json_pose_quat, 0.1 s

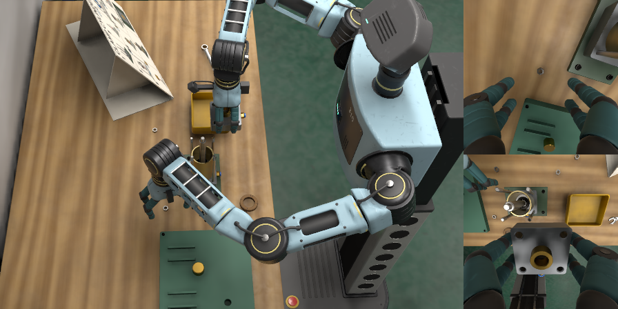R 399 -78 225, -1 0 -100, 0 -100 0, 69, tips 19 -42 131, 19 44 131, -19 43 131, -19 -42 131. L 552 82 64, 0 0 -100, -96 -29 0, 76, tips 19 46 131, 19 -46 131, -19 -46 131, -19 46 131. Base. Camera 497 816 1447, -7 -54 -84, -100 6 5
{"right": {"position": [0.399, -0.078, 0.225], "rotation": [0.000, -1.000, -0.001, 0.004], "gripper": 0.069, "thumb": [0.019, -0.042, 0.131], "index": [0.019, 0.044, 0.131], "middle": [-0.019, 0.043, 0.131], "ring": [-0.019, -0.042, 0.131]}, "left": {"position": [0.552, 0.082, 0.064], "rotation": [0.000, -0.803, 0.597, 0.002], "gripper": 0.076, "thumb": [0.019, 0.046, 0.131], "index": [0.019, -0.046, 0.131], "middle": [-0.019, -0.046, 0.131], "ring": [-0.019, 0.046, 0.131]}, "base": [0.000, 0.000, 0.000]}

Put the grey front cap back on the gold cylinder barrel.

{"right": {"position": [0.436, -0.046, 0.232], "rotation": [0.001, -1.000, 0.001, 0.000], "gripper": 0.054, "thumb": [0.019, -0.012, 0.125], "index": [0.019, -0.004, 0.118], "middle": [-0.019, -0.004, 0.118], "ring": [-0.019, 0.003, 0.118]}, "left": {"thumb": [0.019, 0.047, 0.131], "index": [0.019, -0.047, 0.131]}}
